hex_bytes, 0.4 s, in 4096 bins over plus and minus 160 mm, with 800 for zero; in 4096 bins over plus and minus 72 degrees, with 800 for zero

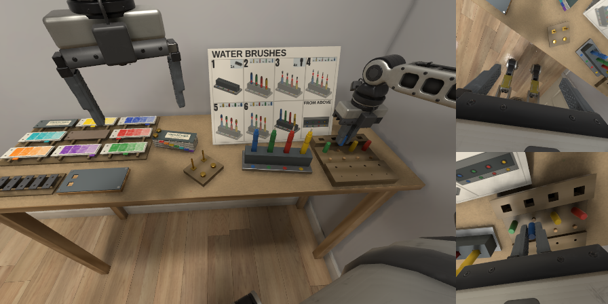R 355 381 437, 0 100 1, 100 0 6, 13. L -135 156 256, 0 100 0, 91 0 41, 110. Camera 448, 0 71 71, 100 0 0

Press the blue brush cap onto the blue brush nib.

7DD4F15177F57F9841FF0800800800800800800000
